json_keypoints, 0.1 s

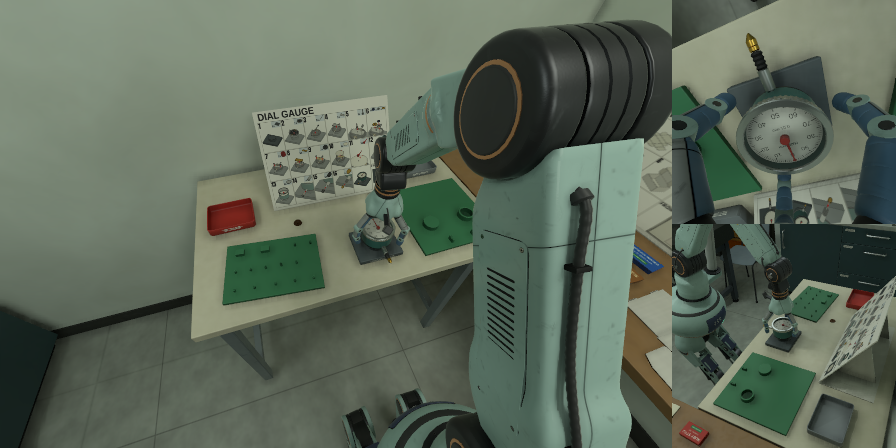R 455 -59 71, 1 1 -100, 76 65 2, 112, tips 0 -64 146, 56 32 146, -55 33 146. Base. Head -17 50. Camera 48 187 649, 62 -19 -77, -29 -96 0
{"arm": {"points": [453.3, -60.3, 191.3, 404.6, -101.9, 70.2, 504.7, -15.5, 72.5], "thumb": [0.0, -63.9, 146.4], "index": [55.7, 32.0, 146.3], "middle": [-55.4, 32.5, 146.1]}, "base": [0.0, 0.0, 0.000], "head": [-0.297, 0.871]}

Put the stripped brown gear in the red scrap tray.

{"arm": {"points": [454.9, -57.6, 212.7, 406.6, -99.7, 91.5, 506.0, -12.3, 93.9], "index": [56.5, 32.1, 146.1], "middle": [-55.4, 32.7, 146.0]}, "base": [-0.1, 0.0, 0.000]}
